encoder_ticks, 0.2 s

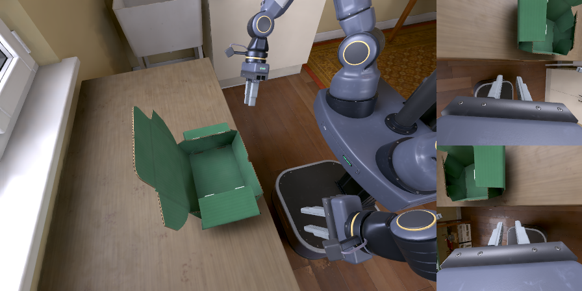R joints 51 21 46 120 -4 32 -10, 420 -189 97, 25 49 -83, 10 -87 -49, 26. L joints 50 17 37 120 7 34 -24, 415 219 98, 27 -49 -83, -9 -87 49, 29. Torso joints 479. Base. Camera 628 332 612, -10 -58 -81, -97 24 -5
2628,2286,2567,3414,1999,2409,1934,26,2614,2243,2470,3408,2122,2439,1775,29,479,0,0,2048

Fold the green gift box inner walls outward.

2575,2238,2528,3472,1948,2290,1979,23,2591,2204,2467,3470,2103,2312,1784,29,479,0,0,2048
